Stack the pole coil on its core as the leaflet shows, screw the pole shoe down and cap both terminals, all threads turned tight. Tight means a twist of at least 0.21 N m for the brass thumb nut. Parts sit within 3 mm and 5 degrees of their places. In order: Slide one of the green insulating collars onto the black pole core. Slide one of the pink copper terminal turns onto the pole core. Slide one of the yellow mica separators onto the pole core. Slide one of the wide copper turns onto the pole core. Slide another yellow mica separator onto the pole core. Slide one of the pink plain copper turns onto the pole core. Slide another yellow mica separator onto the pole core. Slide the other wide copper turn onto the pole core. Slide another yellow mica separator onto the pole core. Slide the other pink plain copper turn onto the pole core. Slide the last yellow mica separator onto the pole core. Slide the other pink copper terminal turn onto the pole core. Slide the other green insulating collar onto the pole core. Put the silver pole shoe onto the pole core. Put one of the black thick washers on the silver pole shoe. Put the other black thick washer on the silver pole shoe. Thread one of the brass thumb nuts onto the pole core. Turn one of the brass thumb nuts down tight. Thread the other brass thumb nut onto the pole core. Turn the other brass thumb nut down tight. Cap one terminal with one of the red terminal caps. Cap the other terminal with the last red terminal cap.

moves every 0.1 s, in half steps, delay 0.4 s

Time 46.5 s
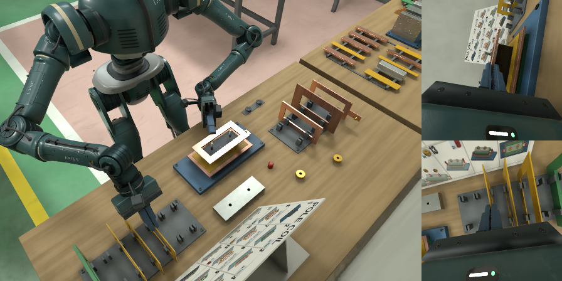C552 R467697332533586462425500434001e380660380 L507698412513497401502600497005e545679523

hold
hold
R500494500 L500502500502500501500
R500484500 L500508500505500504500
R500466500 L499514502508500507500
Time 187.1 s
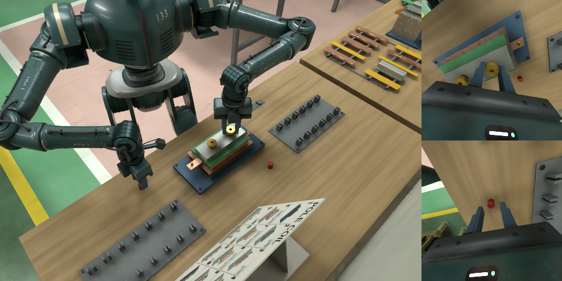C552 R451710374500600500565500424036e376654379 L521693412499600500598501481029e574638465

L499500502500382500500
L499502502500382500500
L500500500500382500500e500500500
L500500500500380500500
L500500500500380500500
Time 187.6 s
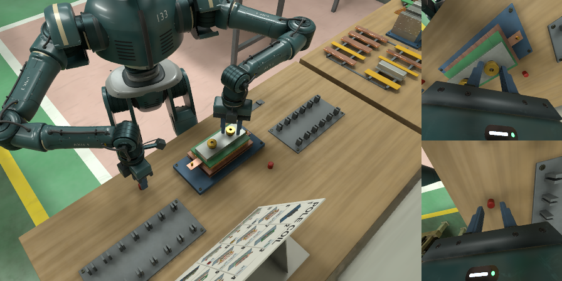C552 R451710374500600500565500424036e376654379 L521693412499600499600501509037e574638465

L500500500500382500500
L500500500500382500500e500500500
L500500500500380500500
L500500500500382500500
L500500500500382500500
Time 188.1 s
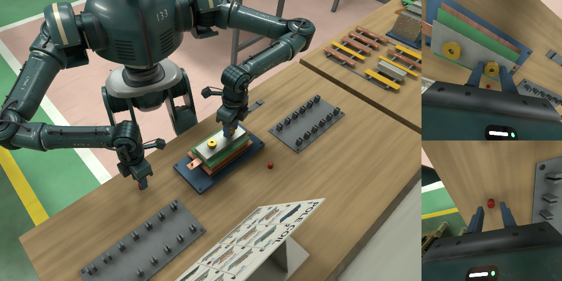C552 R451710374500600500565500424036e376654379 L521693412500600499526501597037e574639465

L500500500499380502500e501500503
L500500500499382502500
L500500500500382500500
L500500500500380500500
L500500500500380500500e500502500
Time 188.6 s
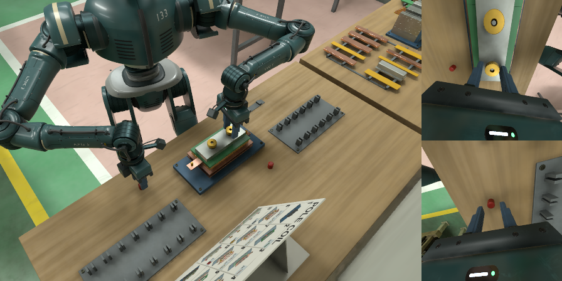C552 R451710374500600500565500424036e376654379 L521693412501600500432501573037e574640465

L500500500500382500500
L500500500500382500500
L500500500499382502500e498502499
L500500500499382502500
L500500500500380500500
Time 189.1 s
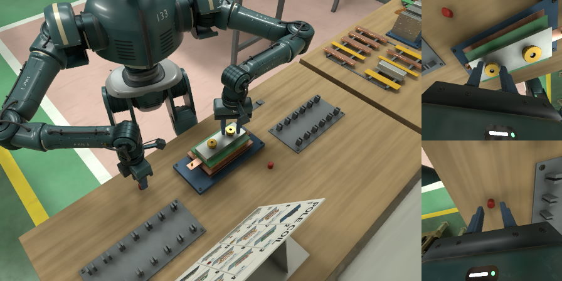C552 R451710374500600500565500424036e376654379 L521693412501600500404501471037e574641465

L500500500500382500500
L500500500500382500500e500500500
L500500500499390502500
L500500500500430500500
L500500500500474500500
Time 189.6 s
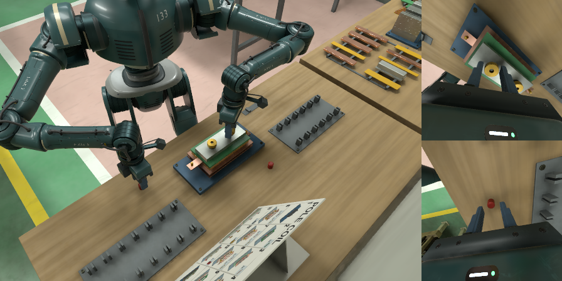C552 R451710374500600500565500424036e376654379 L521693412500600501484501401037e573643465

hold
hold
L500500500500550500486
L500500500500596500500
L500500500500612500500
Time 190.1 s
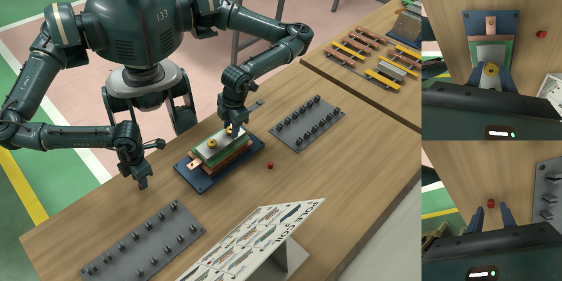C552 R451710374500600500565500424036e376654379 L521693412499600500547500412037e573643466

L500500500500614500500e501488498
L500500500500614500500
L500500500500614500492
L500500500500614500500
L500500500498614499500
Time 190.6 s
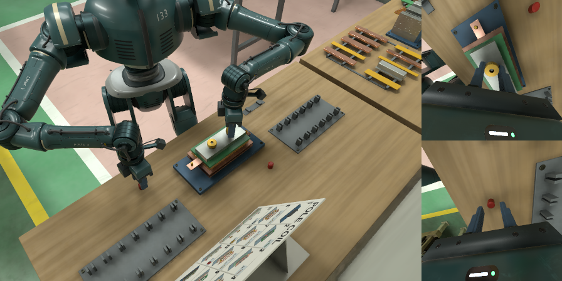C552 R451710374500600500565500424036e376654379 L521693412499600501482501402029e574642466

L500500500498614499500e500492500
L500500500500614500500
L500500500501614498500
L500500500501614498500
L502500501500614500500
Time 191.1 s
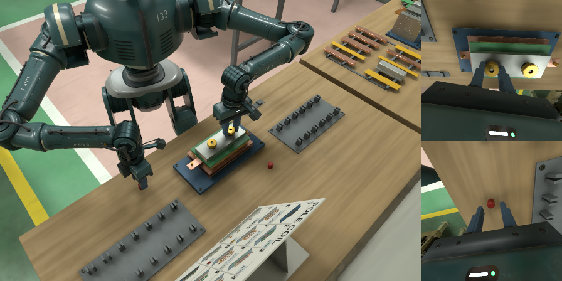C552 R451710374500600500565500424036e376654379 L521693412500600500405501469029e574641466

L502500501500614500500e500494500
L502500501501614498500
L503500499499614497500
L503500499498614499500e500492500
L503500499498614499500
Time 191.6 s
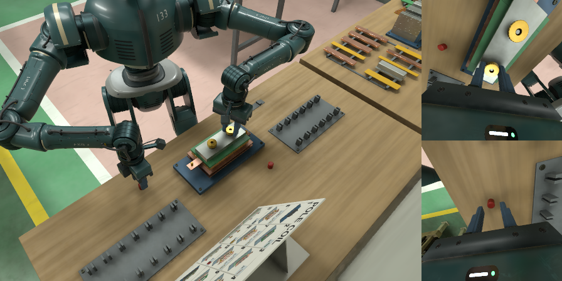C552 R451710374500600500565500424036e376654379 L521693412500600500435501576029e574640466

L503500499498614499500
L503500499498614499500
L503500499498614499500
L503500499498612499500e500490500
L499500502500466500500
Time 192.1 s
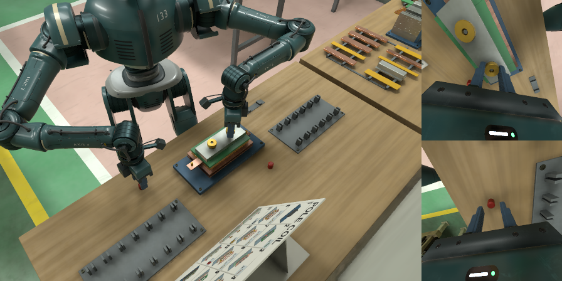C552 R451710374500600500565500424036e376654379 L521693412500600499526501597029e574639465

hold
hold
hold
hold
L497500501502514501500
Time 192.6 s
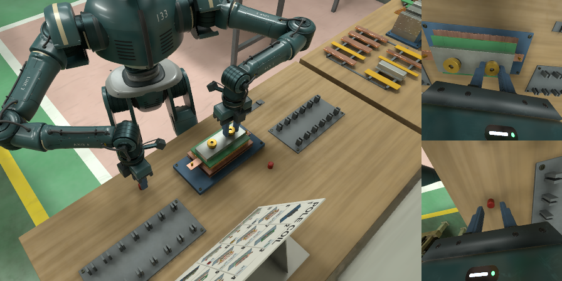C552 R451710374500600500565500424036e376654379 L521693411500600499568501574029e574638465

L497500501502530501500
L499500502499552502500
L499500502499572502504
L499500502500574500500
L500500500500564500514
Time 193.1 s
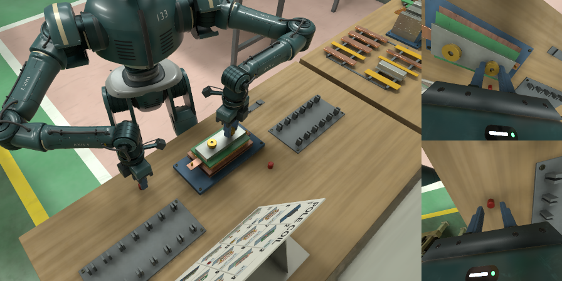C552 R451710374500600500565500424036e376654379 L521694412500600499567501574029e574638465

L500500500500542500500
L500500500500520500500
L500500500500508500500
hold
L500492500
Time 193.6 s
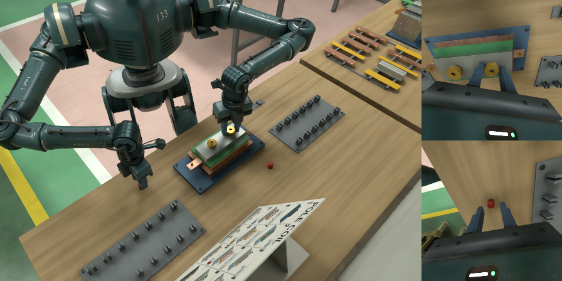C552 R451710374500600500565500424036e376654379 L521693412499600500596501527043e574639465

L500478500
L503450497500496500500
R500502500 L509432495500490500493
R500514500 L529460486500470500500
R500526500 L551504475500446500500
